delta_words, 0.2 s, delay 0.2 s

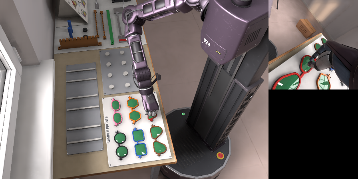R 90 1097 645, -1 100 -3, 40 -2 -92, 0, tips 13 32 104, 14 47 106, 5 36 62, -8 34 56, -18 32 50. Base. Camera 1119, 0 82 58, 100 -1 0

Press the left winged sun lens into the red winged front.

R up 8 away 1 tipaway 0 open 8t499490500i499504500m500500500r500500500l500500500 B500500500
